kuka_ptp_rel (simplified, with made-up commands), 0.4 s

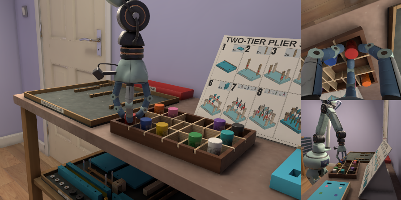R joints 13 17 120 4 34 -76, 379 -93 54, 0 0 -100, 50 87 0, 34, tips 0 -25 147, 23 13 147, -20 12 146. Torso joints 230. Base. Camera 84 -712 280, 48 84 -26, 87 -49 4

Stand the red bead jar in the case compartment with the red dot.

PTP_REL {A1 0.00, A2 -0.07, A3 0.00, A4 -0.01, A5 0.07, A6 0.01}
GRIP(42.5)
SET_index({index_x -0.6, index_y -1.6, index_z -0.1})
